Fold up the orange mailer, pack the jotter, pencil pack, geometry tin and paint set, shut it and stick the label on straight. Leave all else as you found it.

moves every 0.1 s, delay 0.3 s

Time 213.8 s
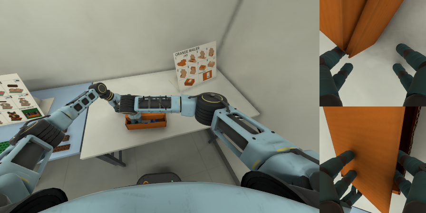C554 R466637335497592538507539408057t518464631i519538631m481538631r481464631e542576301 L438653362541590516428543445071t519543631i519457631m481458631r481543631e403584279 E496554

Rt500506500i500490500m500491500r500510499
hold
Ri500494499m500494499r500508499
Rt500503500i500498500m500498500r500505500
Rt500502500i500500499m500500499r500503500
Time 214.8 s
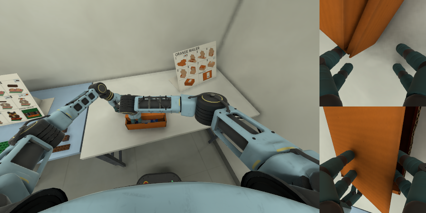C554 R466637335497592539507539408057t518465631i519538631m481538631r481464631e542576301 L438653362541590516428543445071t519543631i519457631m481458631r481543631e403584279 E496554

Rr500505500
R502499498494500500500t500501500i500498500m500498500r500502500
R502498497488500499500t500499500i500501500m500501500r500499500
R503497496483500499500t500497500i500504500m500504500r500497500
R503497495481500499500t500499500i500501500m500501500r500499500
R503497494480500499500t500499500i500501500m500501500r500499500
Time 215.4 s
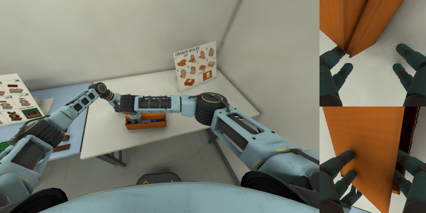C554 R466637335497593537507537408058t518464631i519539631m481539631r481464631e542576301 L438653362541590516428543445071t519543631i519457631m481458631r481543631e403584279 E496554

R503496495481500499500t500493500i500506500m500506500r500493500
R503495495482500499500t500488500i500511500m500511500r500489500
R502494495484500499500t500488500m500509500r500489500
R502495495487500499500t501491500i500504500m500503500r500491500
R501495496490500499500t501490499i500504500m500504500r500489499
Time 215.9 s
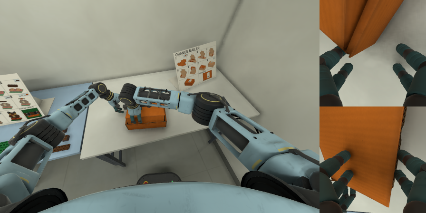C554 R466636333499599514508514401070t518457631i519544631m481544631r481457631e540575301 L439653362541590516428543445071t519543631i519457631m481458631r481543631e403584279 E496554

R501497496t501491499i500504500m500504500r500490499
R502499496t500494499r500491499
R502500495501500500500t500502501r500499500
R502501494503500500500t499505501r500504501
R502502494
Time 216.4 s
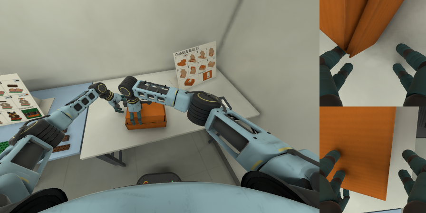C554 R466634331500600496508496400097t519441631i519554631m481554631r481442631e535574300 L438653362541590516428543445071t519543631i519457631m481458631r481543631e403584279 E496554

R501502495503500501500t500502501m500499500r500503501
R501504496t500506501i500492501m500492501r500509502
R501505495t500511502i500485502m500485502r500516503
R502510494500500500500t500513502i500483502m500484502r500519503
R502513494t500509501i500491501m500492501r500513501
